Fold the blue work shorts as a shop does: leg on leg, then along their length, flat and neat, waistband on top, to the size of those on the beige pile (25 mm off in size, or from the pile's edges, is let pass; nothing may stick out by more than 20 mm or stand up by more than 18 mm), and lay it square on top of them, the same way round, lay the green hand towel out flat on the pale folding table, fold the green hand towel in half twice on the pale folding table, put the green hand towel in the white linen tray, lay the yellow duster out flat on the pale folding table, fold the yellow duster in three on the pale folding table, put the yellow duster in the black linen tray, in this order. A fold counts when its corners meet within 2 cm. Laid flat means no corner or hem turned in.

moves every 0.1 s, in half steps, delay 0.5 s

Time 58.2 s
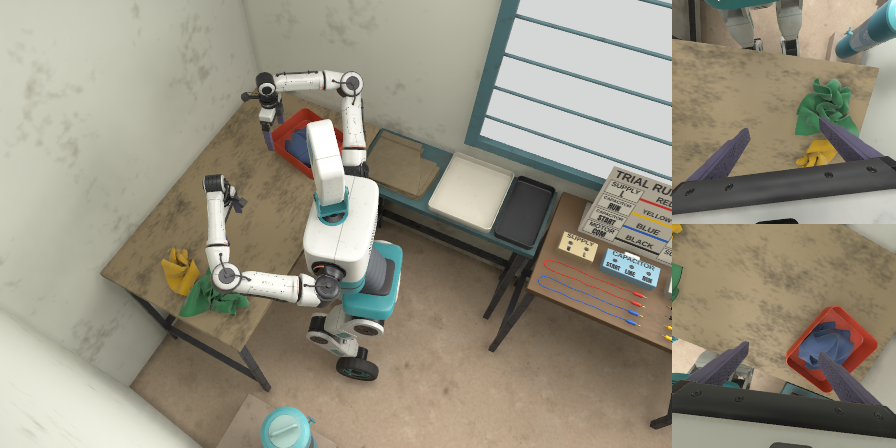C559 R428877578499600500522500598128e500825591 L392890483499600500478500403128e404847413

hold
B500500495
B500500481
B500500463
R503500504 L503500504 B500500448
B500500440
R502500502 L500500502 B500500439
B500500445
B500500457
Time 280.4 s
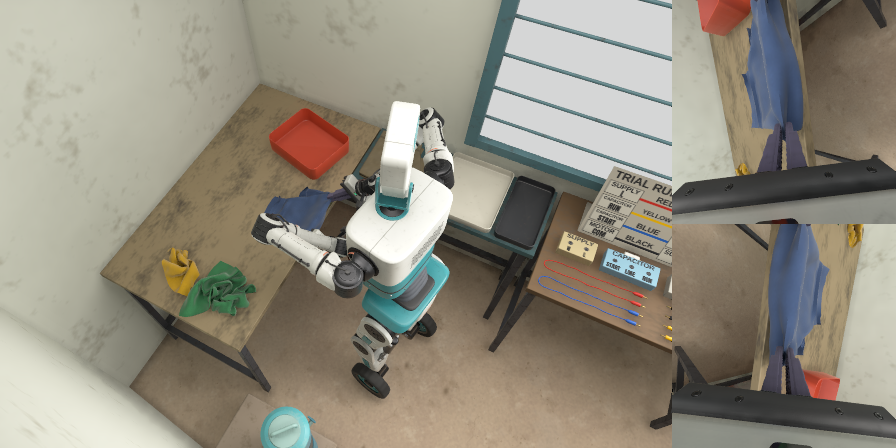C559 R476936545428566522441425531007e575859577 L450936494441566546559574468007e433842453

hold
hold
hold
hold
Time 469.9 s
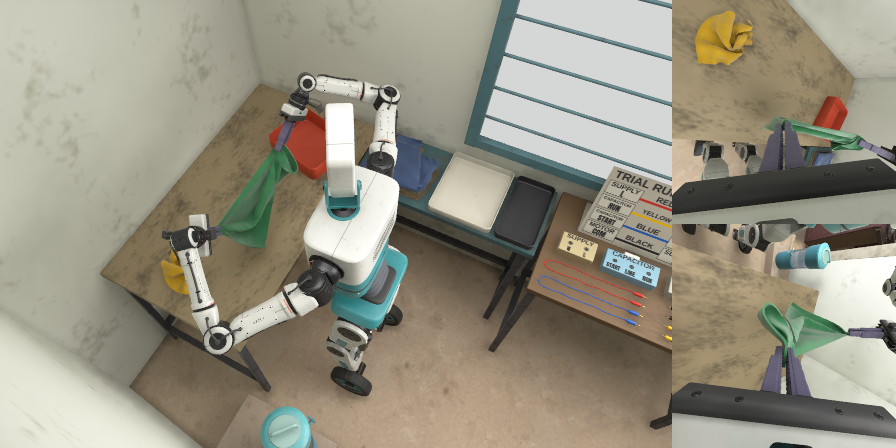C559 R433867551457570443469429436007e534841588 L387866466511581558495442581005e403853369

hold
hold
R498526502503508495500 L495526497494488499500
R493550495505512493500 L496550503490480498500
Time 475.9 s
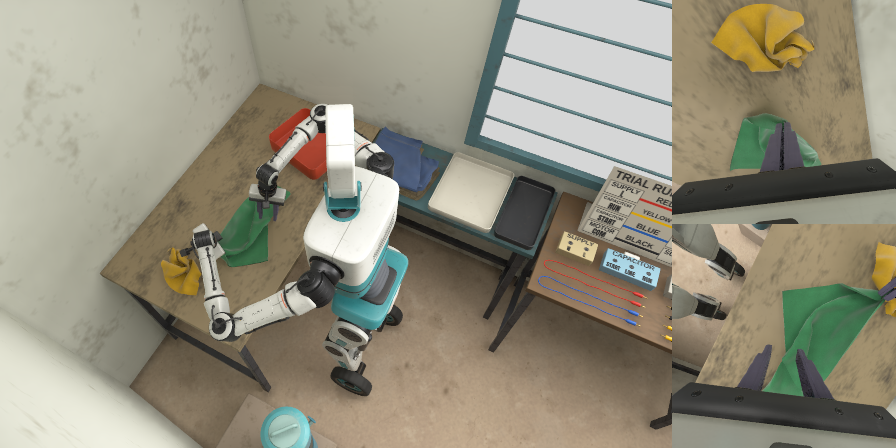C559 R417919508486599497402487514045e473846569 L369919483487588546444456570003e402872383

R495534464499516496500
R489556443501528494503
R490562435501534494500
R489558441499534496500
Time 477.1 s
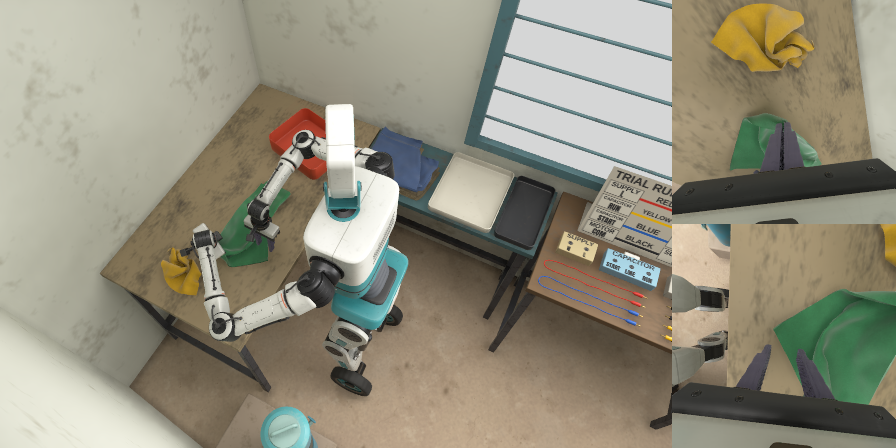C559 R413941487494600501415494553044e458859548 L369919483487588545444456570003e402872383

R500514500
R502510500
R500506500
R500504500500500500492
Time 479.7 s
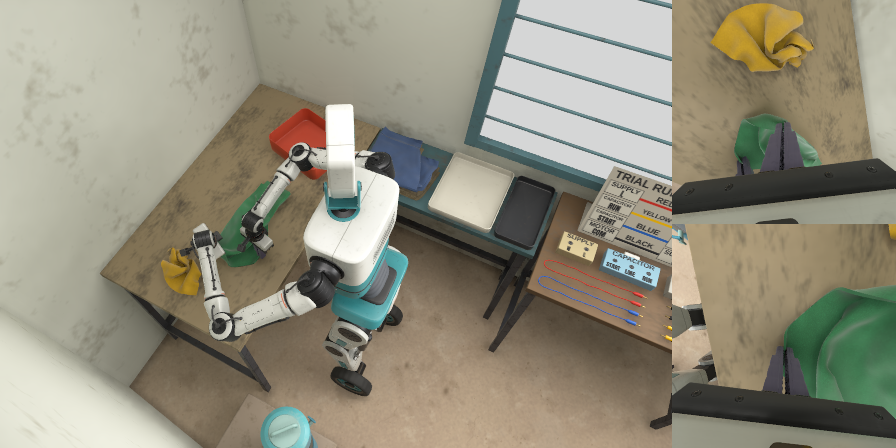C559 R409947484494600502426495567005e457863543 L369918483488588546447455572003e402871383

R512438486492522503500 L501462504501516506500
R514438484492522503500 L501460504501516508500
R514434486492522503500 L501458504501518508500
R514430484486524502500 L501454504501518510500
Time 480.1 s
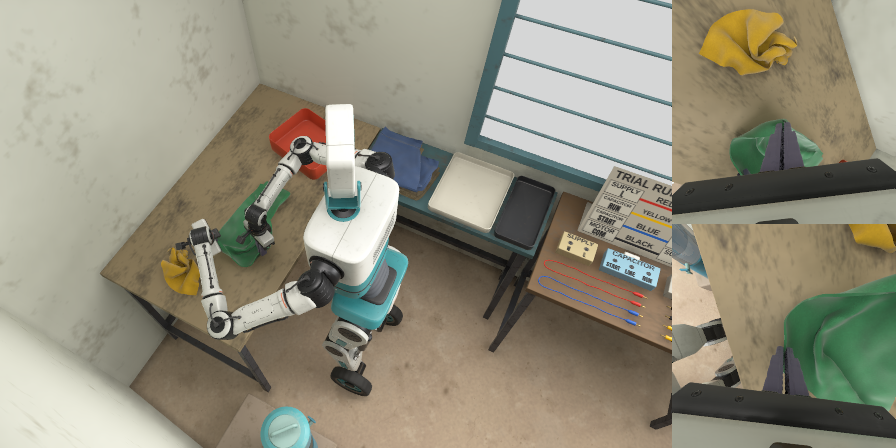C559 R412935482491600497438496578004e457858547 L369911485489587548459452578003e401868384

R515426482482526503500 L499450506504520512500
R515420480481526505500 L501444506506520511500
R515416480479524505500e513470522 L501440504506520511500
R515414480478524503500 L503438504506520511500
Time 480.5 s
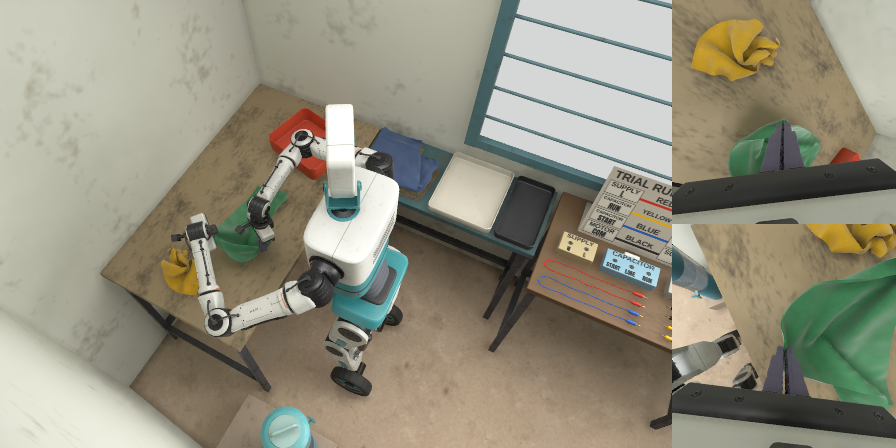C559 R415921479488599493451500587004e458853550 L369902486491586549471450582003e400864385

R515412478478526503500 L503436506506520511500
R515414478479526505500 L503438506506520511500
R513414480479526505500 L501436504506520511500
R510420482478526503500 L503438504506520511500
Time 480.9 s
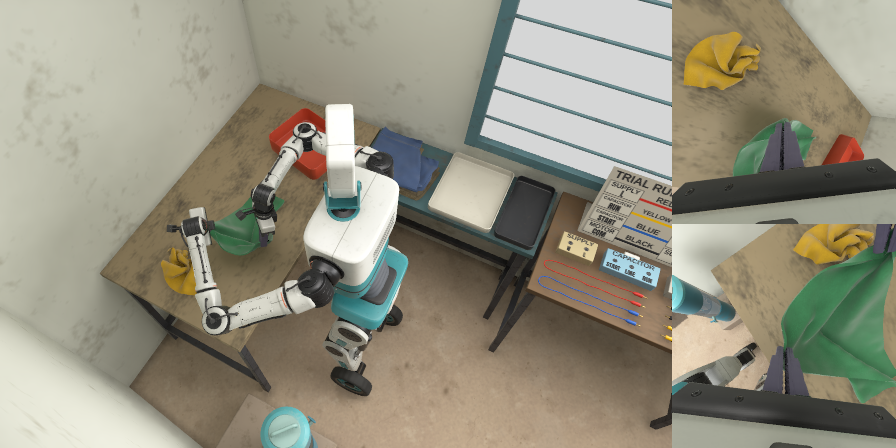C559 R418905475482597483469511594004e461848555 L369891487491584553488446583003e399860385

R508424485480524503500 L503442504506520511500
R506432487482518503500 L501446504505516509500
R506436487484514500500 L499448504507512507500
R506440487484510498500e507476503 L499450504507508507500
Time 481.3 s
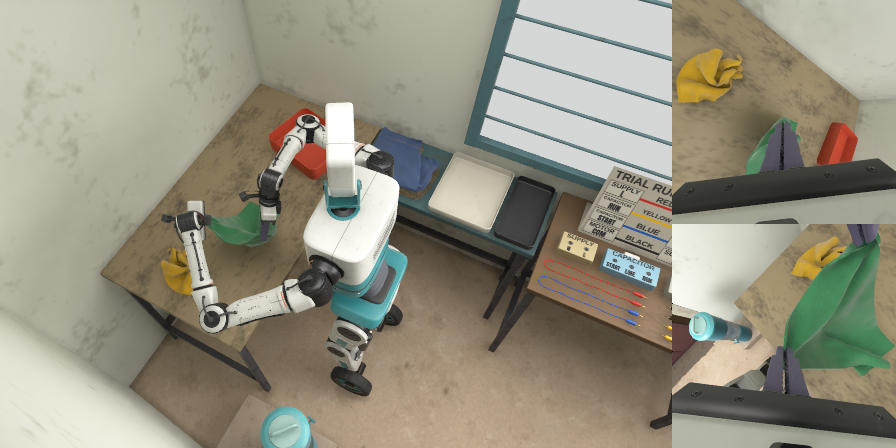C559 R421885470474592472486525596004e463842558 L370877488493581558505442582003e398855385

R506440489484510498500 L500452502507508507500
R504440489484510500500 L501450504505508509500
R504442489486510500500 L501450504505510509500
R504446489486510500500 L501454504507510507500
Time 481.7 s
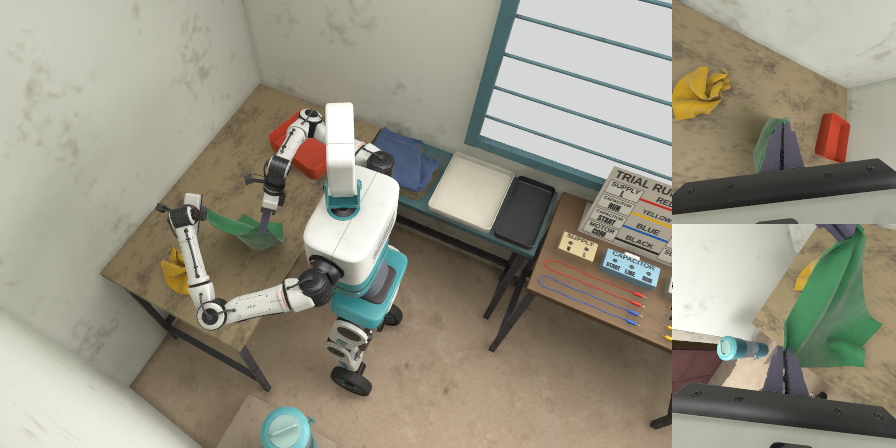C559 R423869467466587464501538592004e464837559 L370865488495578562520440577003e397851387

R504448489484508498500 L498456502507508507500
R505448491484508498500 L498456502507508509500
R503450491484510498500 L499458504507508509500e498480502
R503454491486510498500 L499458504507508507500
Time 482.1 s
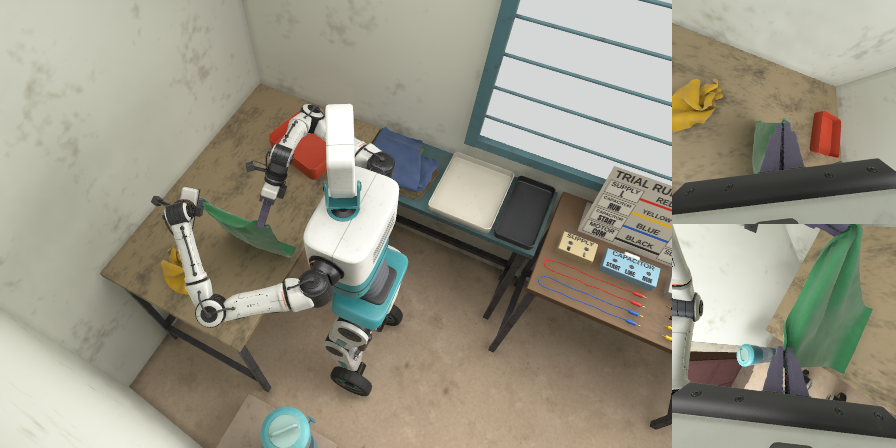C559 R424856465463583457508549587004e465832559 L370854489494575566528438573003e396848389

R503458493486508498500 L496458503507508509500
R503460493484508500500 L497462505505508509500
R503464495484508500500 L495464505505508507500
R504478497490506499500 L496478503505504505500
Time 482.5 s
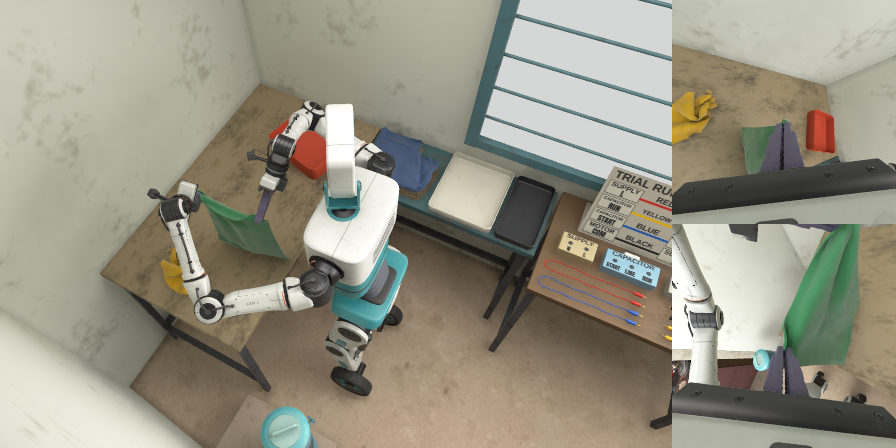C559 R424844463460578451514558580004e466829559 L371844489495572570537436568003e396844390

hold
hold
hold
hold
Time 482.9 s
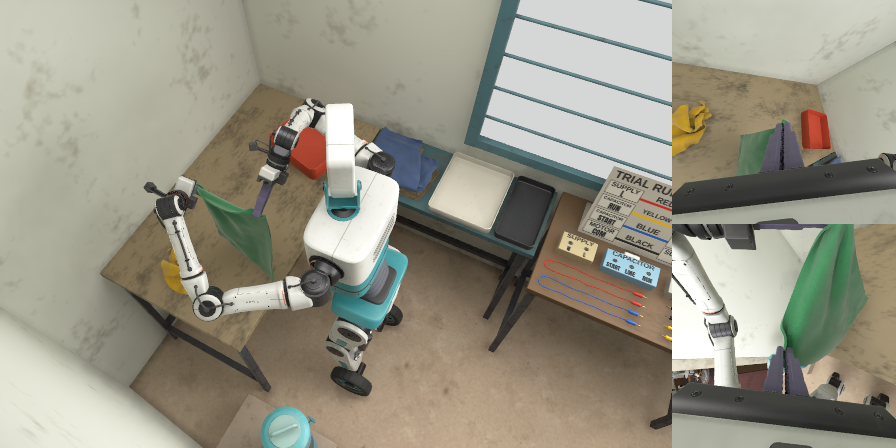C559 R424835462456572446520566572004e467827560 L371835490497569573545436562003e396841392

hold
hold
hold
hold
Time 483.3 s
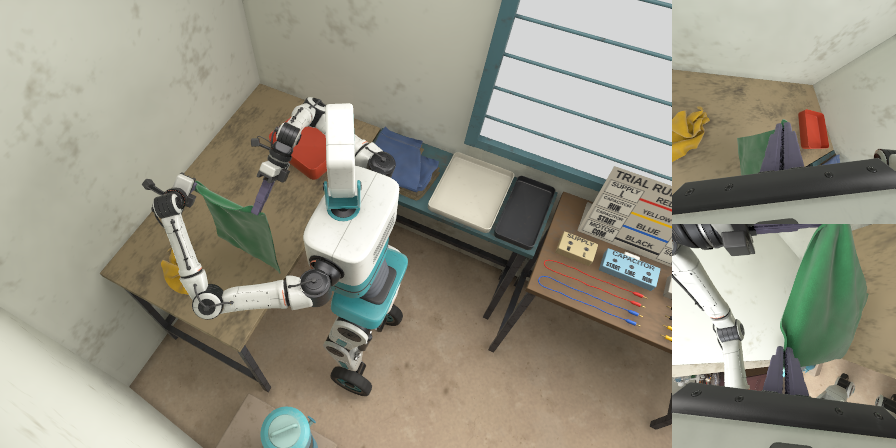C559 R424833462455571445522568570004e467827560 L371834490497567574547436561003e396841391

hold
hold
hold
hold
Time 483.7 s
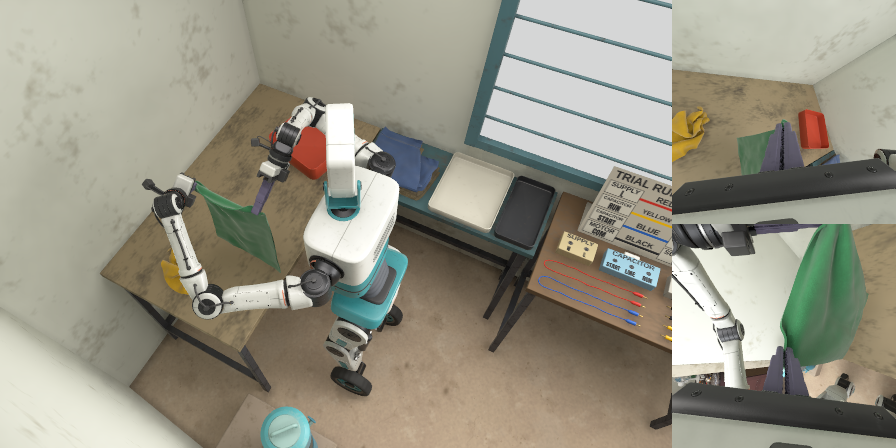C559 R424833462455570445522568570004e467827560 L371834490497567574547436561003e396841391

hold
hold
hold
hold
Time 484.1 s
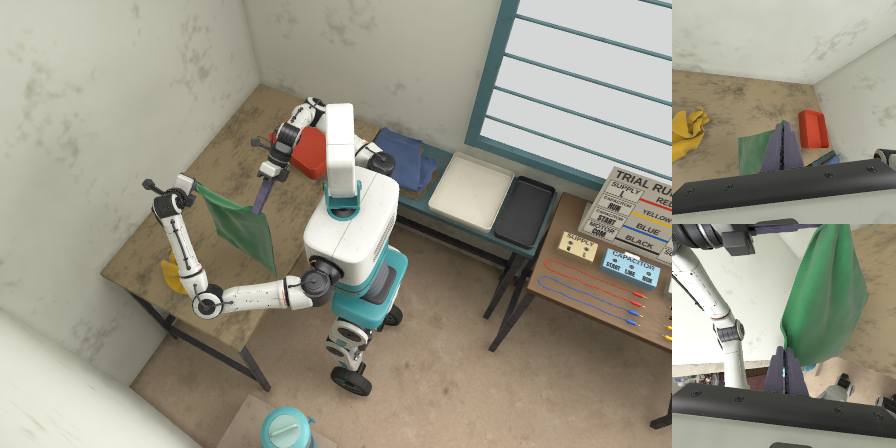C559 R424833462455570445522568570004e467827560 L371834490497567574547436561003e396841391

hold
hold
hold
hold
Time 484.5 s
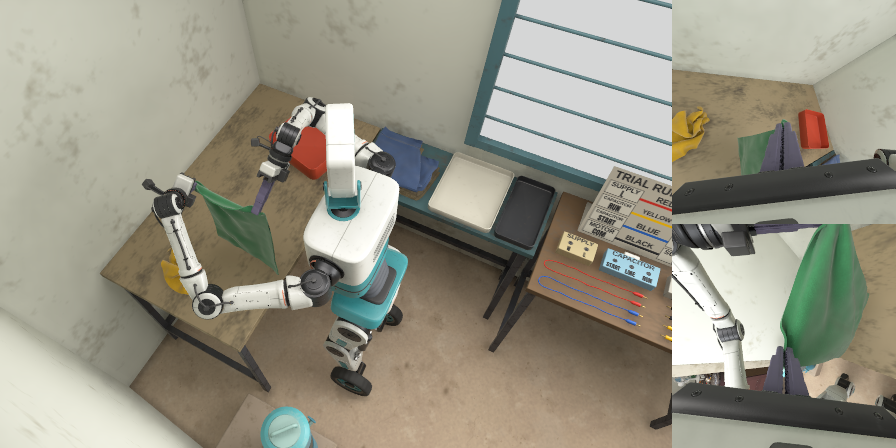C559 R424833462455570445522568570004e467827560 L371834490497567574547436561003e396841391

hold
hold
hold
hold
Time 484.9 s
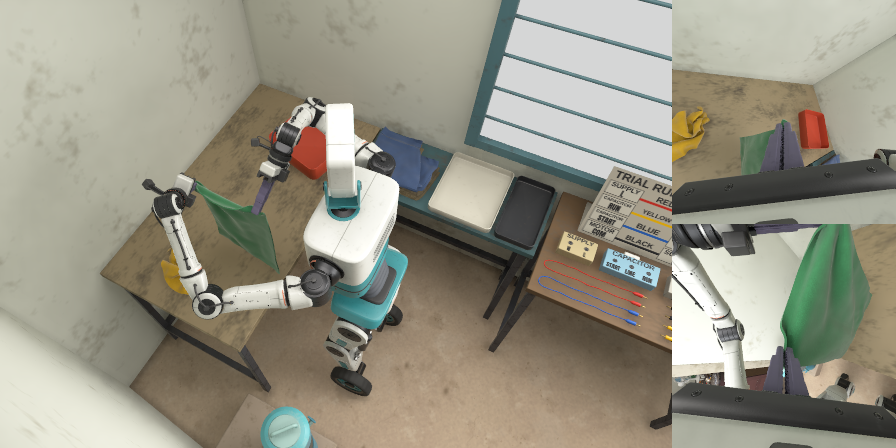C559 R424833462455570445522568570004e467827560 L371834490497567574547436561003e396841391

hold
hold
hold
hold
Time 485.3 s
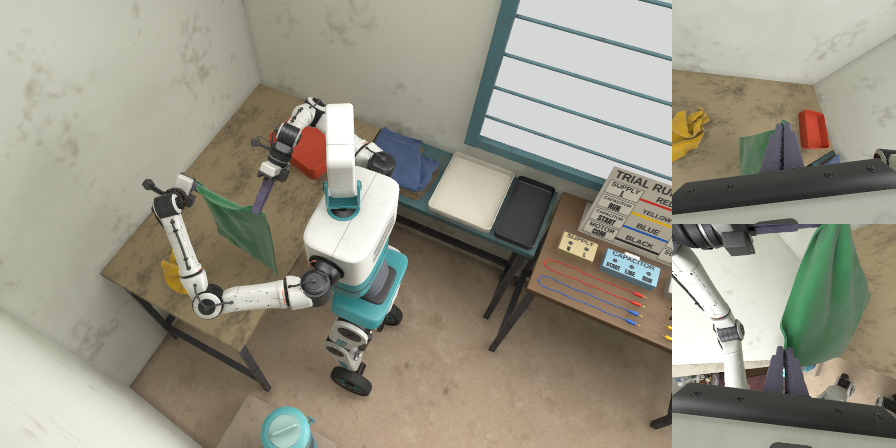C559 R424833462455570445522568570004e467827560 L371834490497567574547436561003e396841391

hold
hold
hold
hold
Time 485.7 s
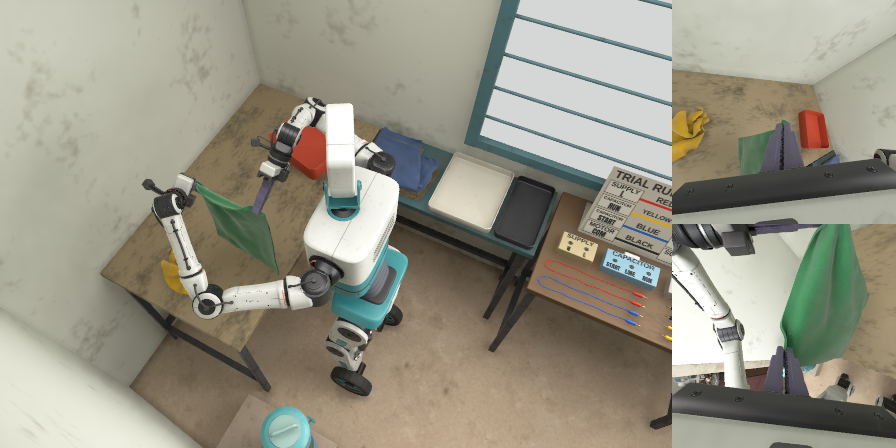C559 R424833462455570445522568570004e467827560 L371834490497567574547436561003e396841391

hold
hold
hold
hold
hold
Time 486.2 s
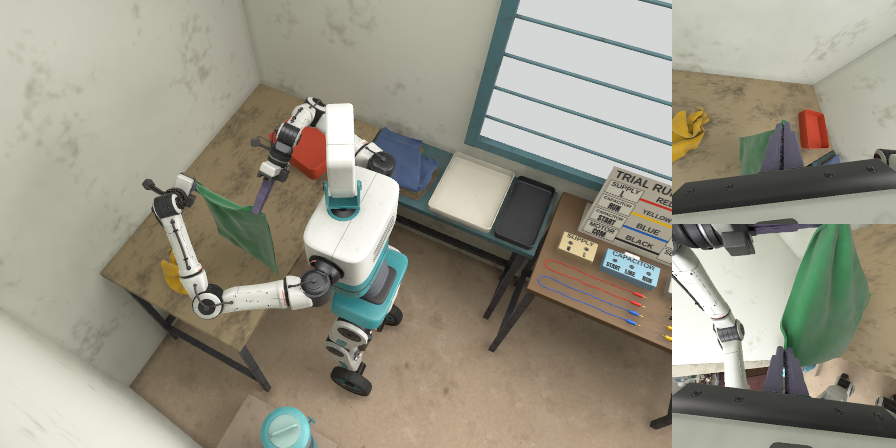C559 R424833462455570445522568570004e467827560 L371834490497567574547436561003e396841391

hold
hold
R500502498500498498500 L498502500501510504500
R496504501502498498500 L500502500501520506500
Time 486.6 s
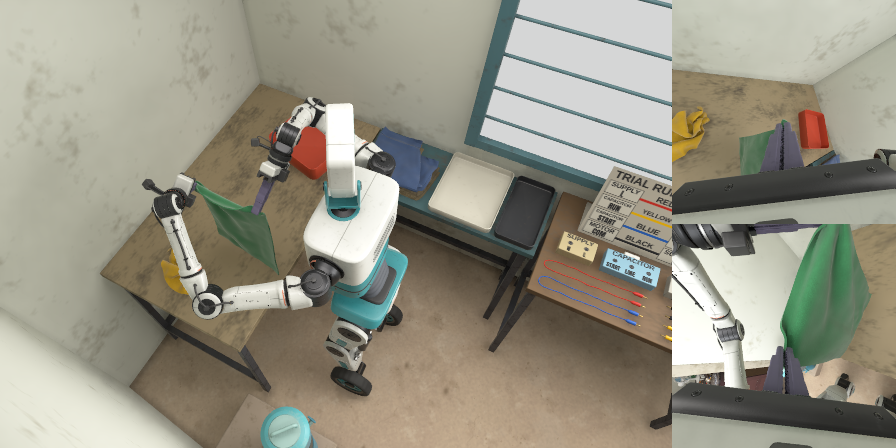C559 R424833462455570445522568570004e467827560 L371834490497567574547436561003e396841391

R494506503 L500504500499524506500
R494506503502498498500 L502504500499524506500
R493504505504500497500 L504504499499524506500
R493504505504500497500 L506504497499524506500
R493504505502500498500 L505502495499526506500
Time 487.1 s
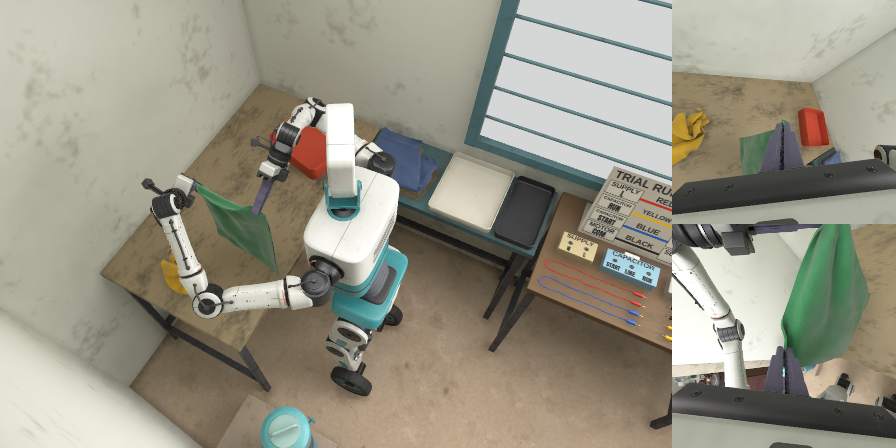C559 R424834462456571445522568570004e467827560 L371834490501567574552437557003e396841392

R493504505502500498500 L506502497499526506500
R493504505 L506504497499526504500
R493502505502500498500 L506504497499524504500
L504502497499514504500
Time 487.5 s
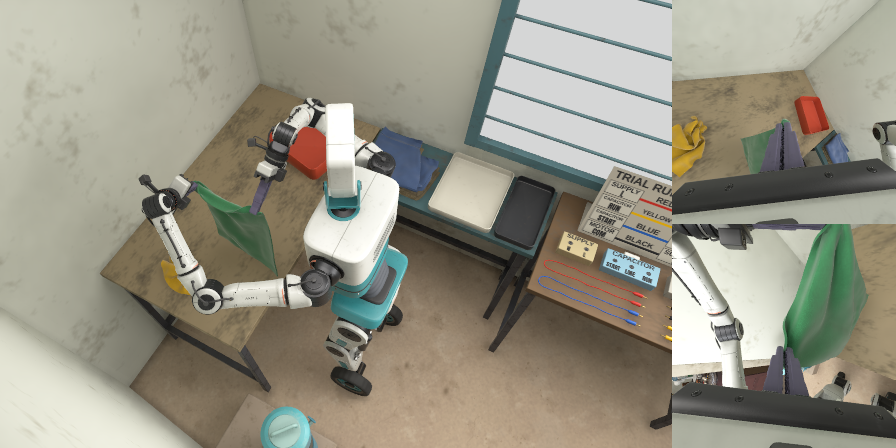C559 R423834463457573447523566572004e467827560 L372834490512568572565440547003e395840396

hold
hold
R500500500
hold
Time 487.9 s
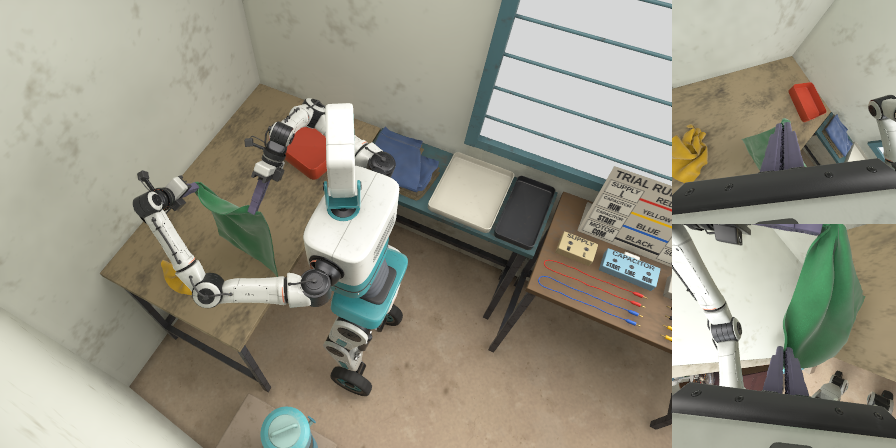C559 R421835464458574447524565572004e466827559 L373835489523569568575443534003e395839400

hold
hold
hold
hold
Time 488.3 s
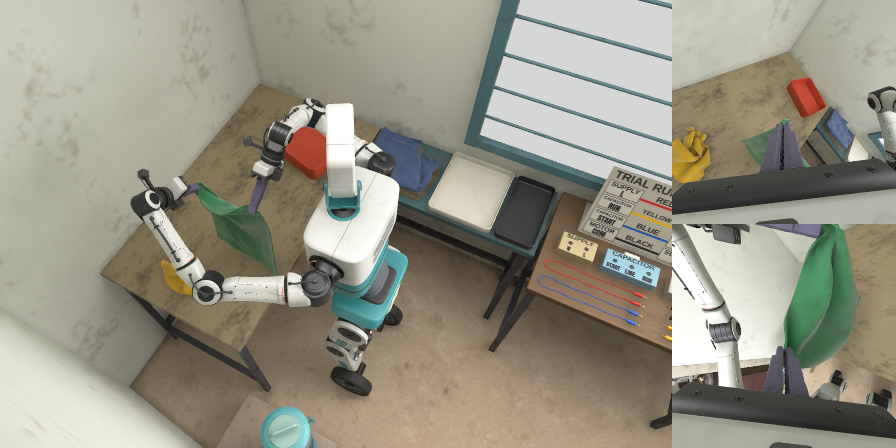C559 R421835464459574447524565573004e466827559 L373835489523570567576444533003e395838401

hold
hold
hold
hold
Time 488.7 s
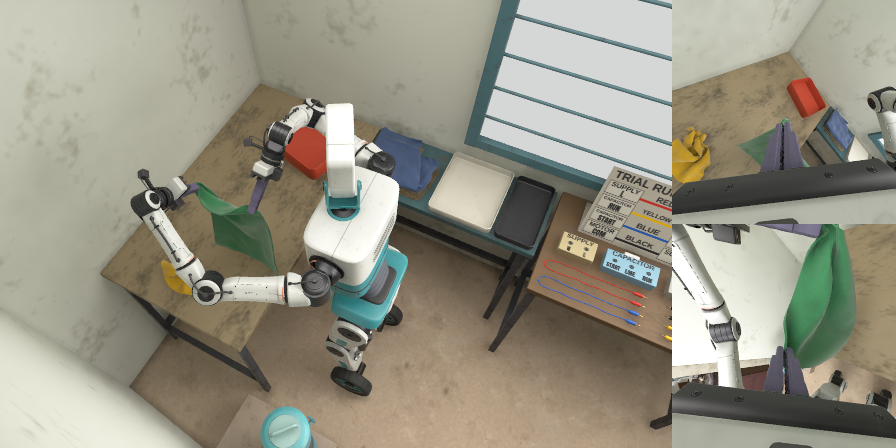C559 R421835464459574447524565573004e466827559 L373835489523570567576444533003e395838401

hold
hold
hold
hold
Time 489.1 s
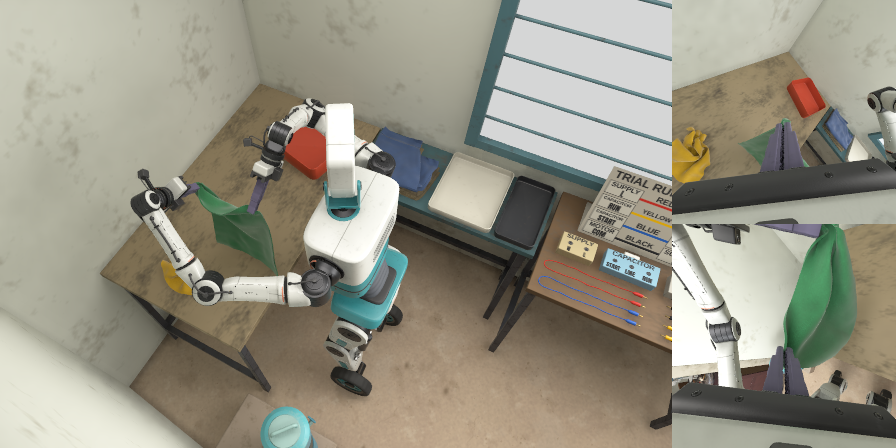C559 R421835464459574447524565573004e466827559 L373835489523570567576444533003e395838401

hold
hold
hold
hold
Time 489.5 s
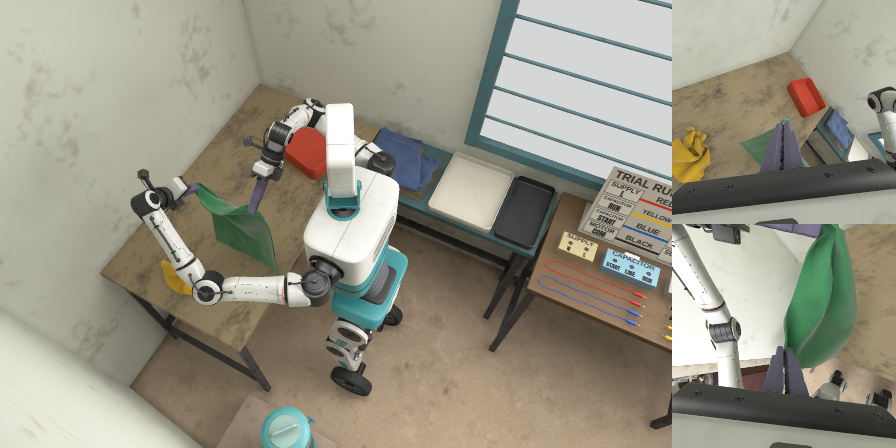C559 R421835464459574447524565573004e466827559 L373835489523570567576444533003e395838401

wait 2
R494502471500502500500 L490506473
R485502442498502500500 L480514446498498500500
R483506430498502500500 L476518435
R485508442496502501500 L482522444498498498500e504510459
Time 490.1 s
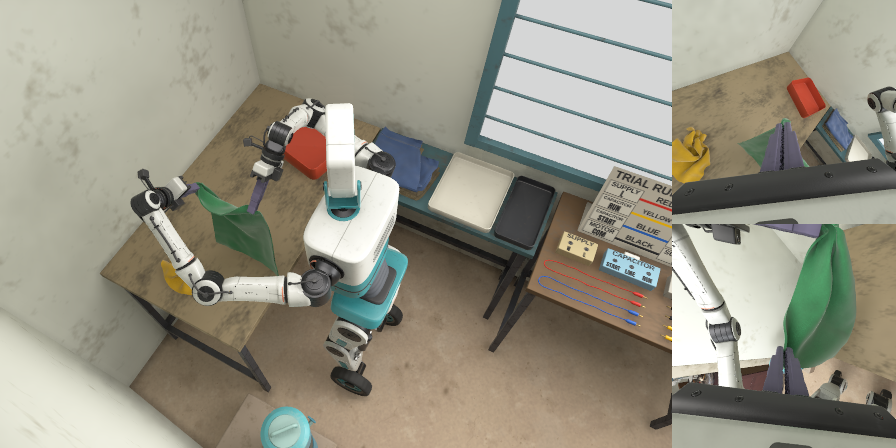C559 R421835464459574447524565573004e466827559 L373835489523570567576444533003e395838401

R489508455 L486524462496498499500
R493510465496502501500 L490524471496496501500
R496512474496502501500 L493526477
R498514484496502501500 L494528485498498500500
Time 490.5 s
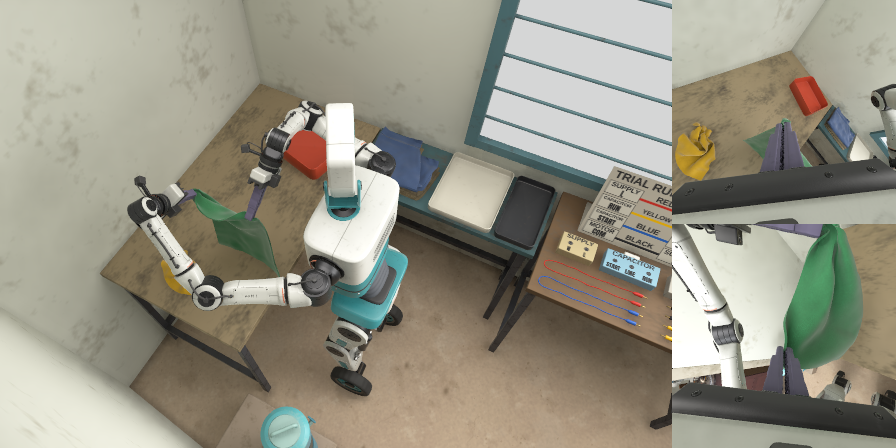C559 R418836454458574448525565572004e462825552 L369838479522570567575444534003e395840395

R500520498500504498500 L498530498
R505526509503504493500 L503532508
R509532517505504491500 L508534515
R511538521507502491500 L511536521
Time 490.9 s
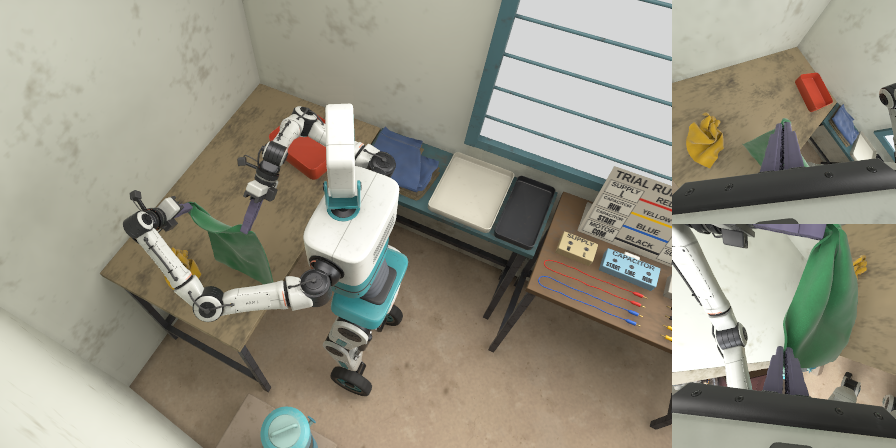C559 R417838446457573446525567570004e459825547 L367843472521572566574444537003e396843388

R514542524507502491500 L514540526
R516544526505504491500 L514542528
R517544530507506491500 L515542530500500502500
R519546534510506488500e511504519 L517542532501502504500
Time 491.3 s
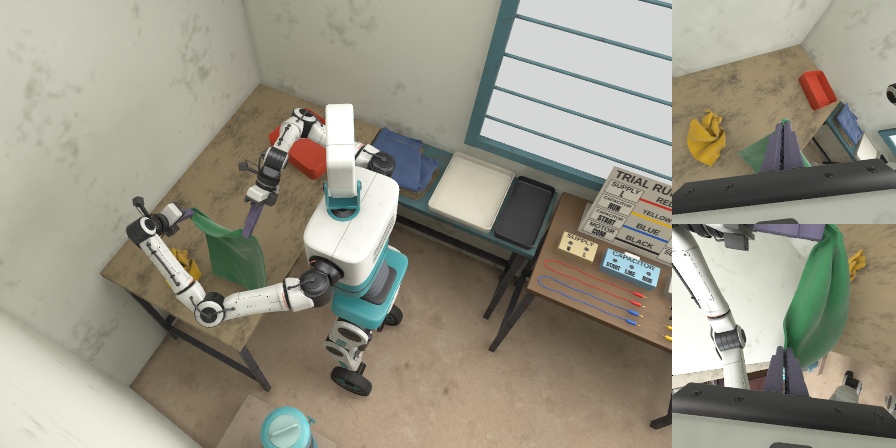C559 R417843446458574448529565570004e459826547 L367849473521572566574445538003e396846387

R520546539510506486500 L519542536501502504500
R523546543510506488500 L522542541501502504500e501518506
R525546547510506488500 L525542547501504506500
R528548550510506488500 L526544551501504506500
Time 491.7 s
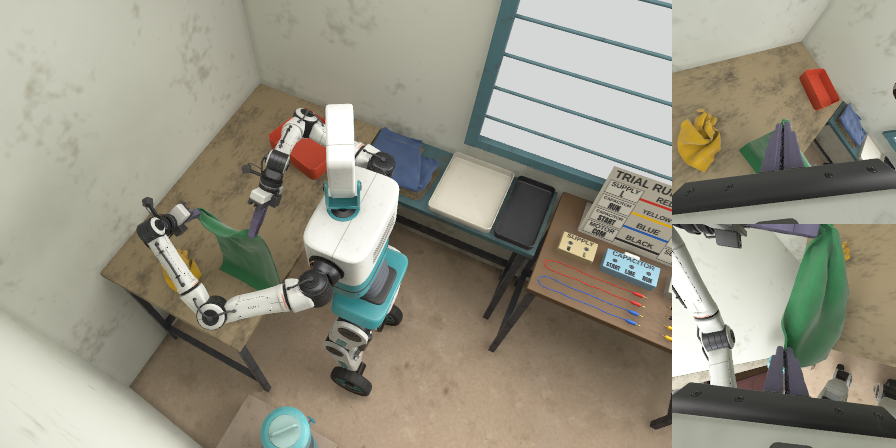C559 R421853453462579453535560572004e460830552 L370859479520573566575445538003e397853387

R528550554510506486500 L528546554501502504500
R529552558510506486500 L531546558501502504500
R531552560510506488500 L533546562501502506500
R534552564510506488500 L536548565499504506500
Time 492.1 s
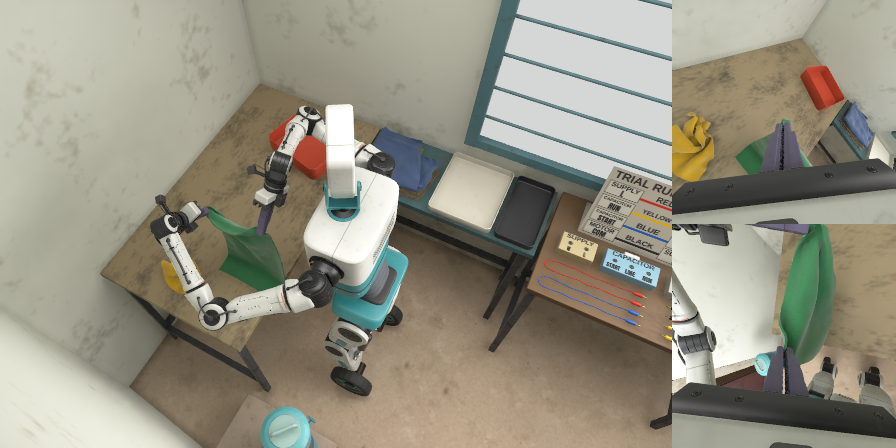C559 R425863462467586461543551574004e463833557 L375868488519573565577448536003e397858389

R537552569510506488500 L536548567
R537554573510506488500 L539548571501502504500
R540556577510506486500 L541550575501502506500
R541554573510506488500 L541546573501502506500
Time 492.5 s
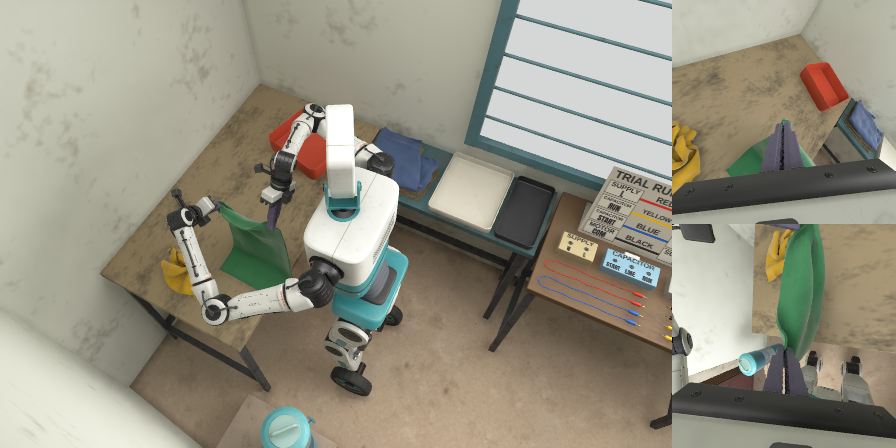C559 R432875474473591468551542576004e469838564 L382879501518574565580450534003e398863395

R527534547507504493500 L525528547
hold
L498500498
hold
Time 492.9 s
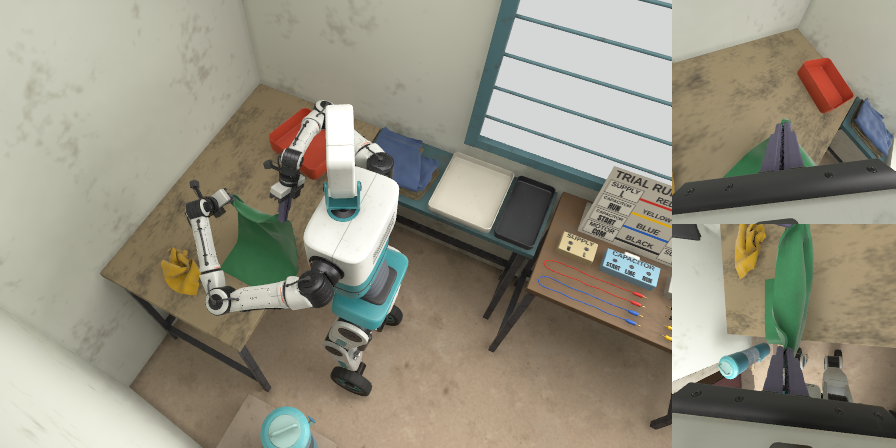C559 R440887490480595476557532576004e480844574 L391889516517575564582453533003e399868406

hold
hold
R500500500 L500498500
hold
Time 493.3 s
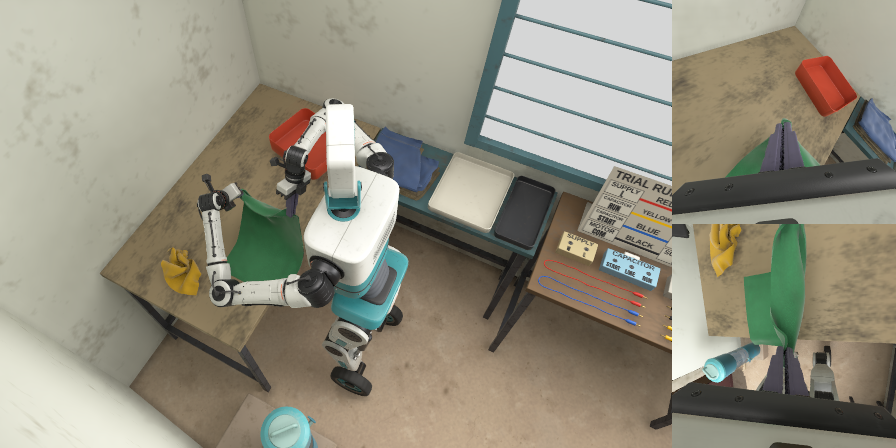C559 R444891496482596479559528576004e484846577 L394893522516575564583454533003e400870410

L500498500
hold
hold
hold
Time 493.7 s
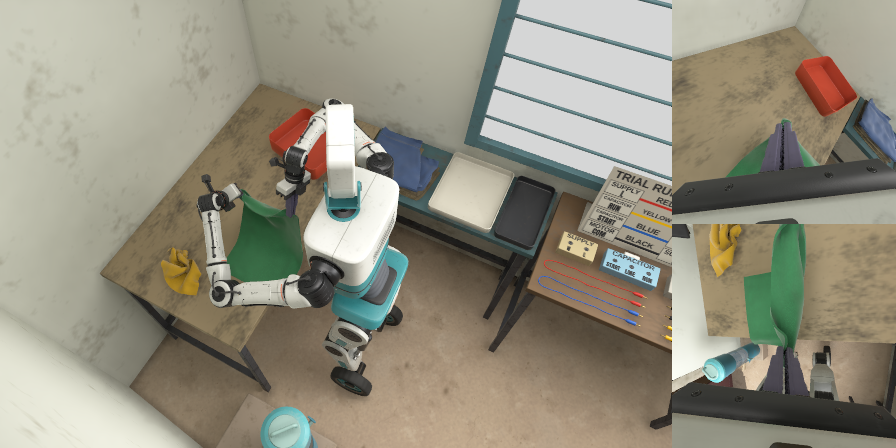C559 R444891496482596479559528576004e484846577 L394893522516575564583454533003e400870410

hold
hold
hold
hold
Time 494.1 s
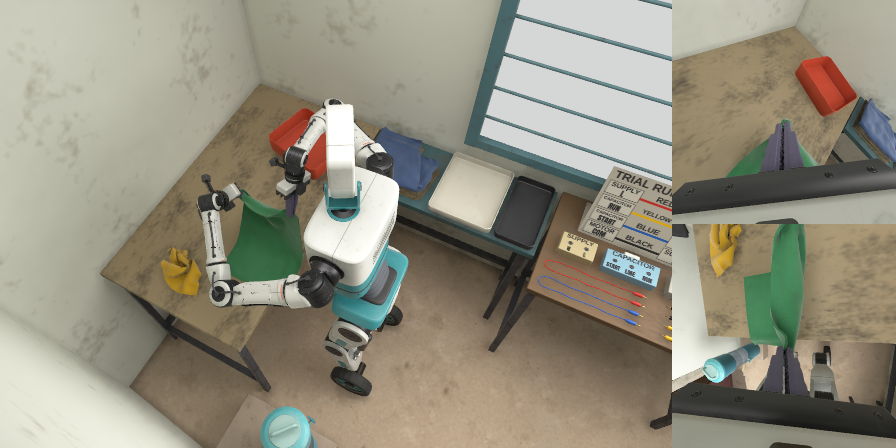C559 R444891496482596479559528576004e484846577 L394893522516575564583454533003e400870410

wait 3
L500500498
B500500498
R500500498 L500500498 B500500496
R500500498500498500500 L499500496 B500500494
R499500496 L497500494 B501500493
R499500494500498500500 L495500491500498500500 B501500492
R497500492502498498500 L494500489500496500500 B501500490
R497498492502496498500 L494500485e497494482 B501500488
R497498490500496500500 L493500483500496502500 B501500487
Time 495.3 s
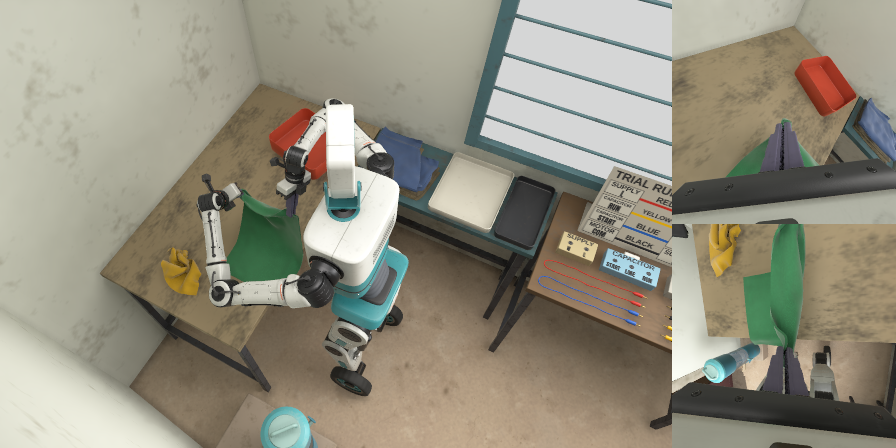C559 R444891496482596479560528575004e485846577 L394893523517575564583454532003e399870411

R496500488 L491500483500496500500 B501500486
R496502486500496500500 L491500479500496500500 B502500485
R494500487500494500500 L489500477500496500500 B502500483
R492500487500494500500 L486500474500494500500 B502500482
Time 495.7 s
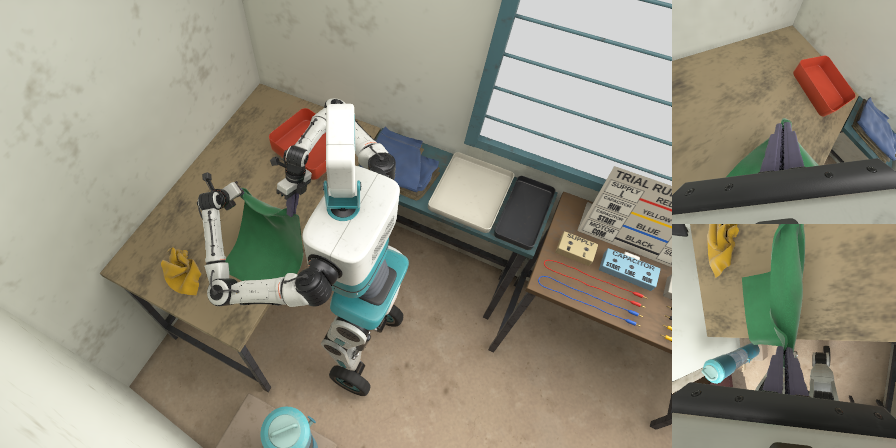C559 R445891497483596480560527575004e486845577 L395893524517575564583454531003e397869411

R494500485500494500500 L488500473500494500500 B501500481
R493500483500494500500 L488500472500492500500 B502500480
R491500481500492500500 L485500470500492500500 B502500479
R491500481500492500500 L483500466500492500500 B502500479
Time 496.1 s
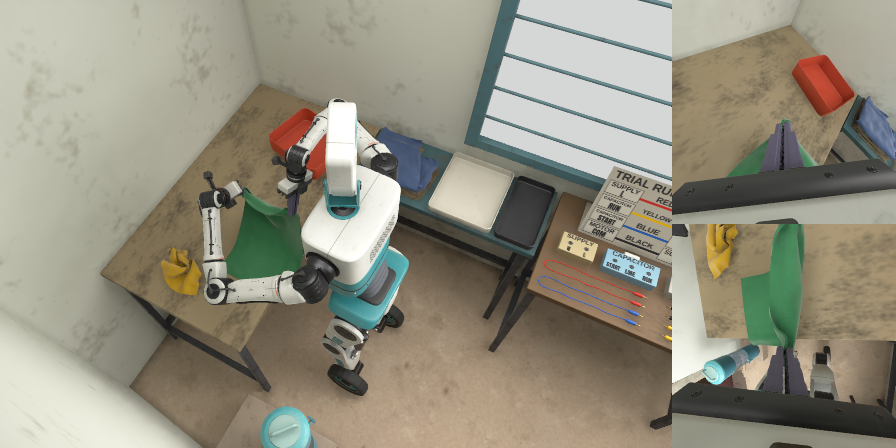C559 R445891498482596479561527574004e489845577 L395893525518575564584454530003e394870412

R491500479500492500500 L483500464500494500500 B502500478
R491498477500492500500 L483500464500494500500 B502500477
R491500479500492500500e480492489 L483500466500492500500 B502500476
R491500479500492500500 L483500464500490500500 B502500476
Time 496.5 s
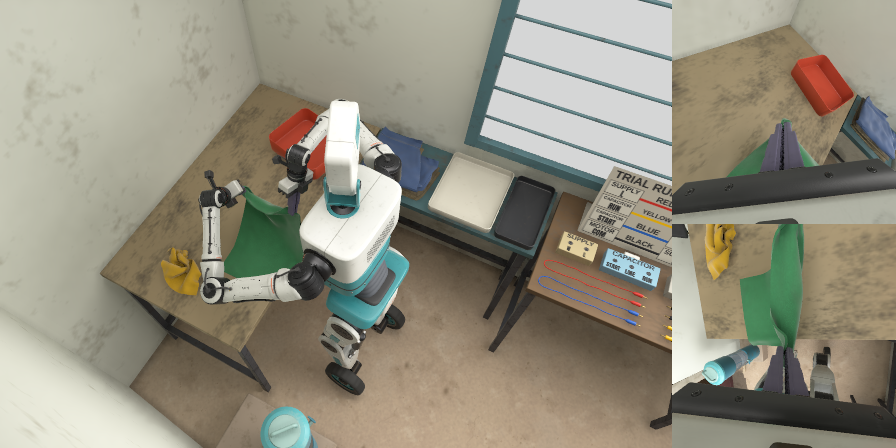C559 R445891498482596480562527574004e492845576 L396893526518575564584454530003e391870413

R491500477500490500500 L480500461498492500500 B502500476
R488500475500490500500 L480500461498492500500 B502500476
R488500475500492500500 L480500461500490500500 B503500475
R489500477500492500500 L480500461500490500500 B503500475
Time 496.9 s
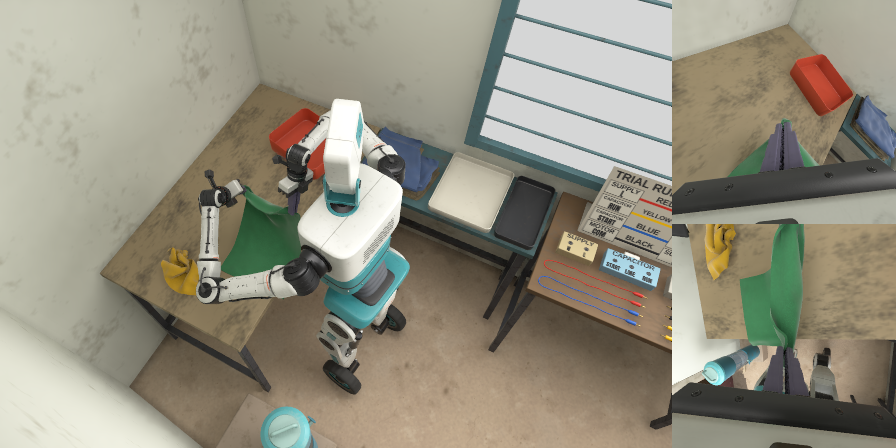C559 R446891498482596480562527573004e495845575 L397893527519575564584454529003e387870413

R489500477500490500500 L480500461500492500500 B502500476
R489500477500490500500 L480500461500492500500 B502500476
R490498475500490500500 L480500459500490500500 B502500476
R489500477500492500500 L480500461500490500500 B502500477
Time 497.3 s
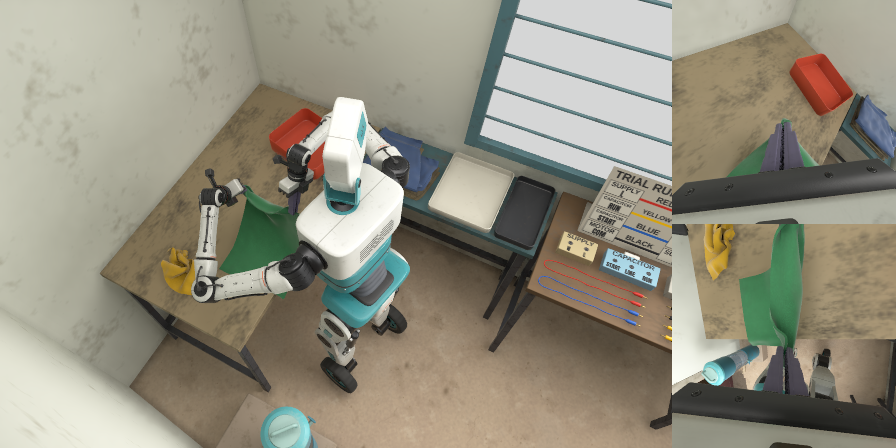C559 R446891499482596480563527573004e498844573 L397893527519575564584454529003e384870414

R489500477500492500500 L480500461500492500500 B502500477
R491500477500492500500 L480500463500492500500 B502500478
R489500477500492500500 L481500464500492500500 B502500478
R489500479500492500500 L481500464500492500500 B502500479
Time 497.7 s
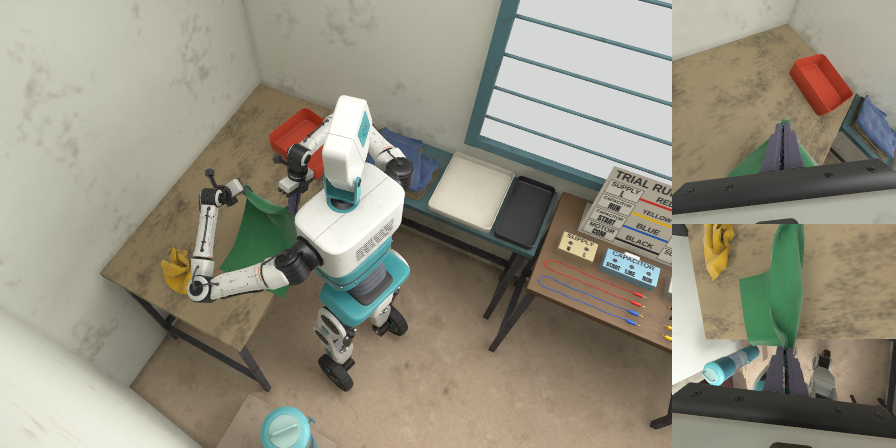C559 R446891499482596480562527573004e501844571 L397893527519575564584454528003e381869414

R491500479500490500500 L481500464500492500500 B502500480
R491500481500492500500 L483500466500492500500 B502500482
R491500481500492500500 L483500466498492500500 B502500483
R491498483500492500500 L483500468500492500500 B502500484
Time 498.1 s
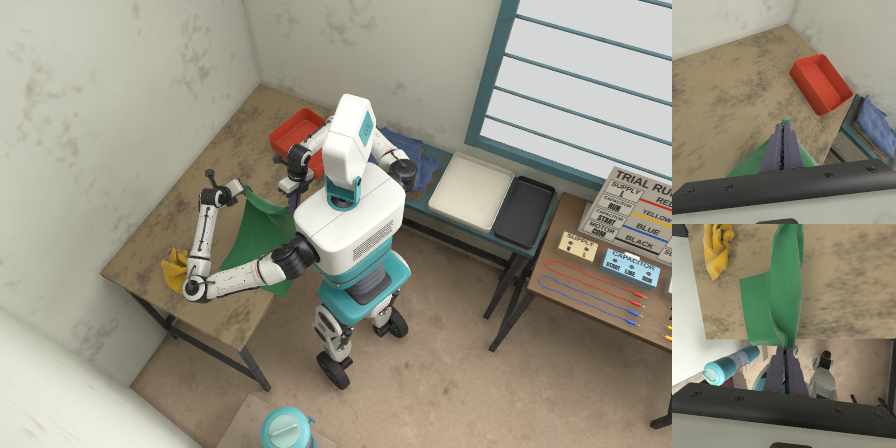C559 R446891499482596480563527573004e504844569 L397893527519575564584454528003e378866413

R491498483500494500500 L486500472500494500500 B501500484
R492500485500494500500 L486500474500494500500 B501500486
R494500485500494500500 L486500476500494500500 B501500487
R494500487500496500500 L489500477500496500500 B501500489
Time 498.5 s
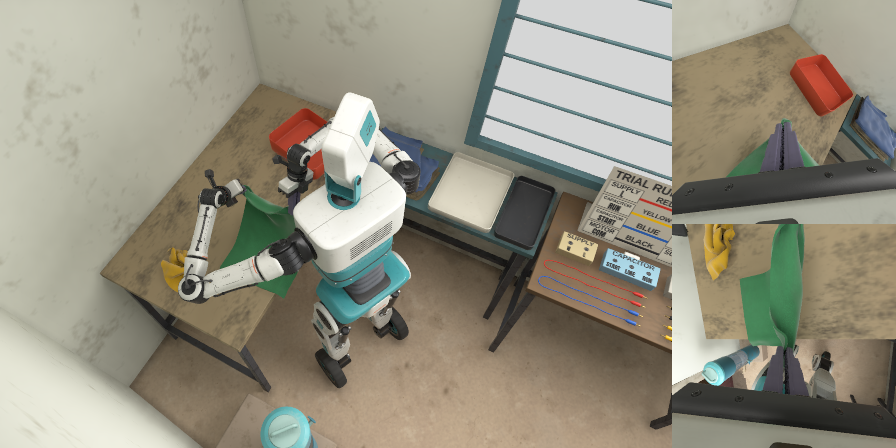C559 R445891498482596480562527574004e506844567 L396893526519575564584454529003e376863411

R494500489500496500500 L489500479500496500500 B501500490
R494500489500496500500 L489500481500496500500 B501500492
R495500491500496500500 L492500485500496500500 B501500494
R495500493500496500500 L492500487500496502500 B500500495
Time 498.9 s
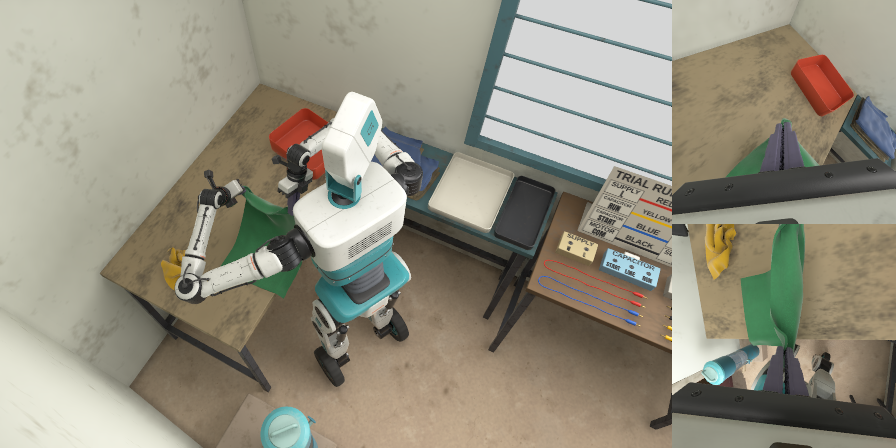C559 R445891498482596480562527574004e507844565 L396893526518575564584454530003e375859410

R497500494 L494500489 B500500496
R499500494500498500500 L495500491500498500500
R497500496 L497500492
L497500494
